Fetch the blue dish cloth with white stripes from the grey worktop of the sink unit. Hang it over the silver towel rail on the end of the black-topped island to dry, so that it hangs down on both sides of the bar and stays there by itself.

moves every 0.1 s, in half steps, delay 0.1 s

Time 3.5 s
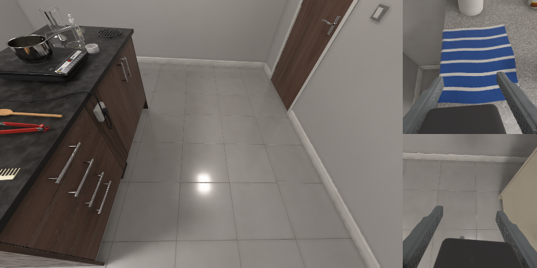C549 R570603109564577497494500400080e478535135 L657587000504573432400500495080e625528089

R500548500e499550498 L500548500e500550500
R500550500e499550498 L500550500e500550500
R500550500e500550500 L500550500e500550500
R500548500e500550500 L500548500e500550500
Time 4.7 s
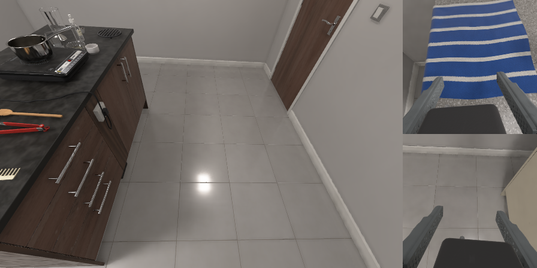C549 R570630109564577497494500400080e478563135 L657615000503573432400500495080e625555089

R500546500e500550500 L500548500e500550500
R500540500e497548499 L500540500e499552503
R500528500e496540500 L500528500e499544503
R500516500e498524501 L500516500e498526501
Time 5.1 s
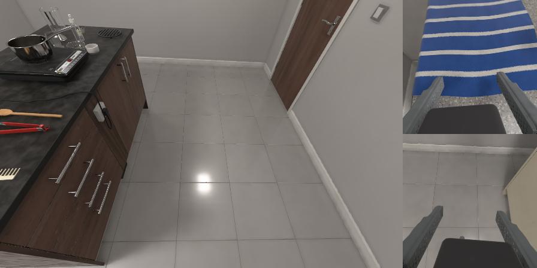C549 R570639109564577497494500400080e478572135 L657623000504573432400500495080e625564089

hold
hold
hold
hold
L500508496507502500500
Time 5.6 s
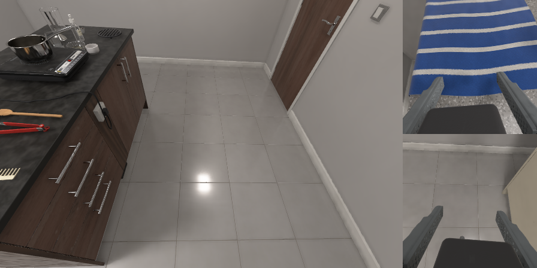C549 R570641109564577497494500400080e477575135 L657625000504573432400500495080e625568089

L499514491513502499500
L500520484521502499500
L499524482523502500500
L498528485522502501500
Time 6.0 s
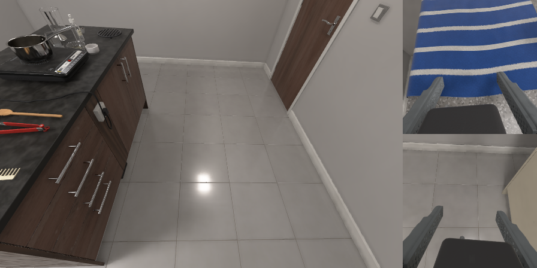C549 R570641109564577497494500400080e477575135 L657627000503578437400500496080e626564085

L499530491514502501500
L500526496
L500520500503500501484
L500510500500500500500
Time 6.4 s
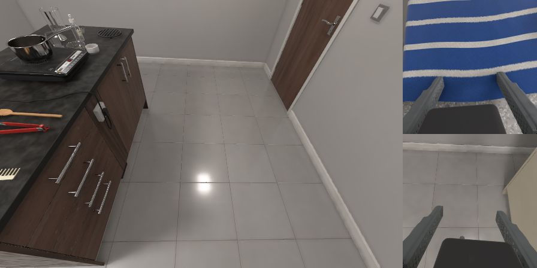C549 R570641109564577497494500400080e477575135 L657632000502583445400500497080e630555075

L499508503497500499490
L497508506496500500490
L497508506496500500490
L496508505496500500490
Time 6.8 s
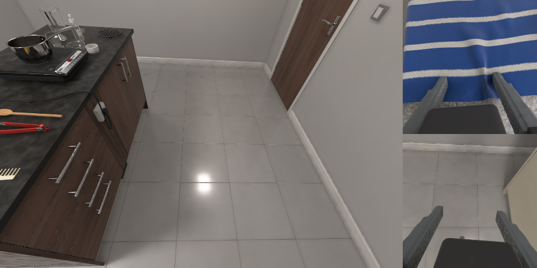C549 R570641108564577497494500400080e477575135 L658633000502582443400500497068e630554075

L496508505496500500490
L497508506496500500490
L497508506496500500490
L497508506496500500490
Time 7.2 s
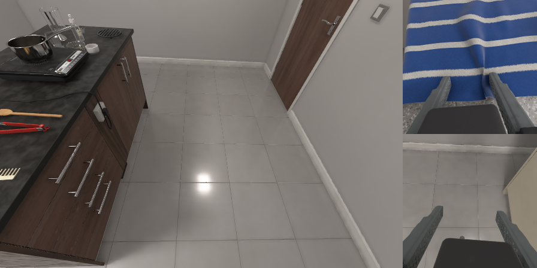C549 R570641108564577497494500400080e477575135 L658633000502580440400500497051e630557077

L497508506496500500490
L496508505497500499490
L496508505500500500490
L496508505502500499490
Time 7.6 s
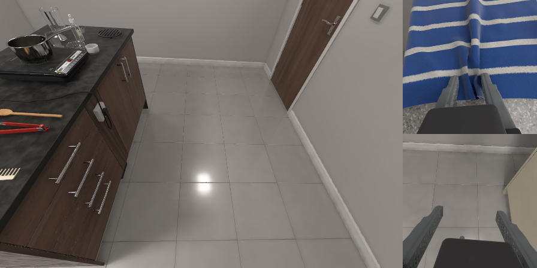C549 R570641108564577497494500400080e477575135 L658632000502578437400500497032e629559079

L497508506502500499490
L497508506502502499490
L499508505501502502490
L499508505501500502493
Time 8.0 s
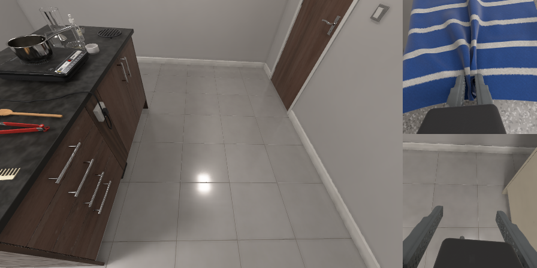C549 R570641108564577497494500400080e477575135 L657632000502578437400501497013e629559079

L499508505503500501495
hold
hold
L495482508493498500500
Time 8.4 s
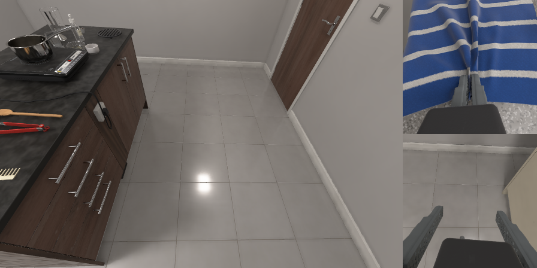C549 R570641108564577497494500400080e477575135 L658632000502578437400500497004e629559079

L495454512483496499490
L499412517468494498500
L502382522460492498500
L501360530451490496500
